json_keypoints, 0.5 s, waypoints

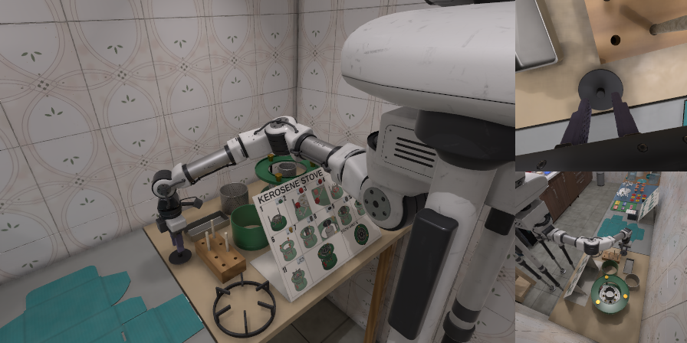R 766 267 57, 0 0 -100, -100 -1 0, 29. Base. Camera 21 462 671, 73 -51 -45, -59 -80 -5
{"arm": {"points": [765.0, 266.8, 176.7, 790.1, 267.2, 56.8, 741.1, 266.8, 56.6]}, "base": [0.0, 0.0, 0.000]}

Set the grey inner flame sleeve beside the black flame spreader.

{"arm": {"points": [767.4, 246.5, 276.3, 817.3, 247.2, 156.2, 717.0, 246.3, 156.4]}}
